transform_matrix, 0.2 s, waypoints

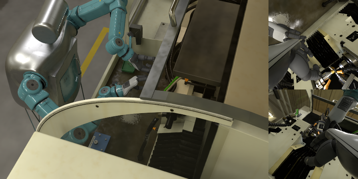R 562 38 249, 86 39 -34, 31 15 94, 39, tips 15 20 124, 21 74 126, 4 74 125. L 592 36 398, 100 5 0, 0 -1 100, 17, tips 17 -24 107, 17 -70 108, 6 -43 74. Base. Camera 810 -1057 1666, -17 58 -79, 96 29 0
right matrix: -0.416 0.309 0.855 0.562 0.909 0.146 0.390 0.038 -0.005 0.940 -0.342 0.249; gripper: 0.039; thumb: 0.015 0.020 0.124; index: 0.021 0.074 0.126; middle: 0.004 0.074 0.125
left matrix: -0.051 0.000 0.999 0.592 0.999 -0.005 0.051 0.036 0.005 1.000 0.000 0.398; gripper: 0.017; thumb: 0.017 -0.024 0.107; index: 0.017 -0.070 0.108; middle: 0.006 -0.043 0.074
base: 0.000 0.000 0.000

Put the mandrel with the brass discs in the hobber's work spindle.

right thumb: 0.014 0.020 0.125
left matrix: -0.050 0.000 0.999 0.592 0.999 -0.005 0.050 0.034 0.005 1.000 0.000 0.398; index: 0.017 -0.069 0.108
